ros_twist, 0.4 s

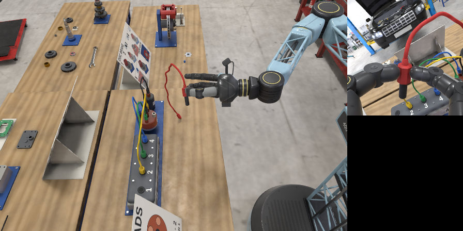R 732 -129 1302, 99 -5 -11, -10 -85 -52, 14, tips 0 -20 159, 30 95 176, 0 17 160, -30 94 176. Camera 721 516 1928, 6 -64 -77, -100 -6 -3

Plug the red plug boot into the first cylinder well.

twist: {linear: {x: 0.049, y: 0.093, z: -0.077}, angular: {x: -0.22, y: -0.21, z: -0.18}}
gripper: {position: 0.000}
thumb: {thumb_x: 0.000, thumb_y: 0.000, thumb_z: 0.000}
index: {index_x: 0.000, index_y: 0.000, index_z: 0.000}
middle: {middle_x: 0.000, middle_y: 0.000, middle_z: 0.000}
ring: {ring_x: 0.000, ring_y: 0.000, ring_z: 0.000}
